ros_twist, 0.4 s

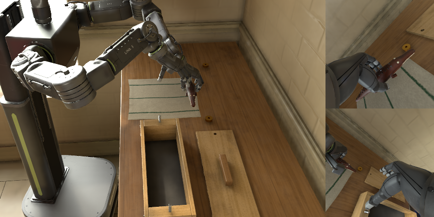R 553 -146 224, -1 0 -100, 100 0 -1, 81, tips 13 -10 103, 18 89 104, 3 89 105, -11 90 102, -24 88 86. L 612 22 74, -1 0 -100, -99 -12 1, 41, tips 12 -11 104, 18 -64 105, 3 -64 105, -11 -64 102, -23 -60 92. Base. Camera 626 -1145 893, -9 78 -62, 99 11 0

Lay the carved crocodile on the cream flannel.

right_twist: {linear: {x: -0.010, y: -0.002, z: 0.005}, angular: {x: 0.00, y: -0.01, z: 0.00}}
right_gripper: {position: 0.081}
right_thumb: {thumb_x: 0.000, thumb_y: 0.000, thumb_z: 0.000}
right_index: {index_x: 0.000, index_y: 0.000, index_z: 0.000}
right_middle: {middle_x: 0.000, middle_y: 0.000, middle_z: 0.000}
right_ring: {ring_x: 0.000, ring_y: 0.000, ring_z: 0.000}
right_little: {little_x: 0.000, little_y: 0.000, little_z: 0.000}
left_twist: {linear: {x: -0.009, y: -0.001, z: 0.006}, angular: {x: 0.00, y: 0.00, z: 0.00}}
left_gripper: {position: 0.026}
left_thumb: {thumb_x: 0.000, thumb_y: 0.000, thumb_z: 0.000}
left_index: {index_x: 0.000, index_y: 0.000, index_z: 0.000}
left_middle: {middle_x: 0.000, middle_y: 0.000, middle_z: 0.000}
left_ring: {ring_x: 0.000, ring_y: 0.000, ring_z: 0.000}
left_little: {little_x: 0.000, little_y: 0.000, little_z: 0.000}
cmd_vel: {linear: {x: -0.136, y: -0.087}, angular: {z: 0.381}}
